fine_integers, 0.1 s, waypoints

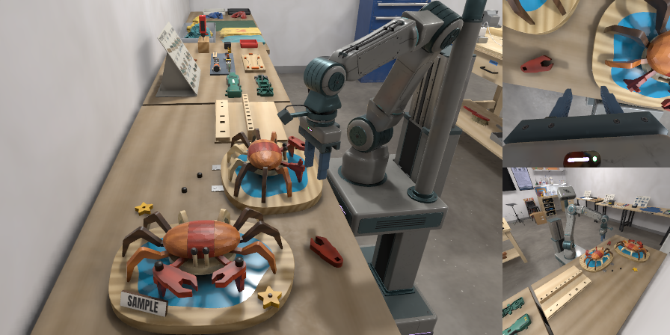R 333 295 137, 0 0 -100, 23 -97 0, 52. Base. Camera 594 1050 593, -12 -86 -50, -99 14 0
33265,29529,13674,31174,3603,-21,5234,0,0,0

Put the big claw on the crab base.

33425,31445,13362,31365,1009,-26,5234,52,-1,-2
